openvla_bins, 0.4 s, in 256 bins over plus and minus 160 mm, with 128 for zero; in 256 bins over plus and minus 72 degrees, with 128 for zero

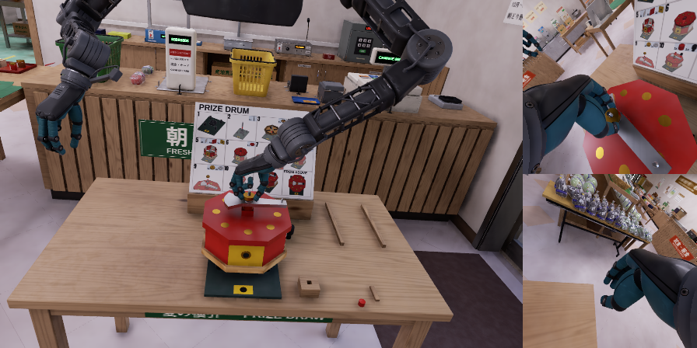R -450 -66 820, -10 88 47, -44 38 -81, 22, tips 15 29 124, 24 66 126, 7 65 125, -10 41 66. L -33 57 957, -10 88 47, 95 22 -21, 23, tips 15 -27 124, 23 -67 125, 6 -65 125, -10 -42 56. Base. Camera 1516, 10 -88 -47

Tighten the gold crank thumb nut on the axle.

128 128 128 128 128 128 58 128 128 128 128 128 128 128 128 128 128 128 128 128 128 128 121 192 162 23 127 128 129 128 128 128 128 128 128 128 128 128 128 128 128
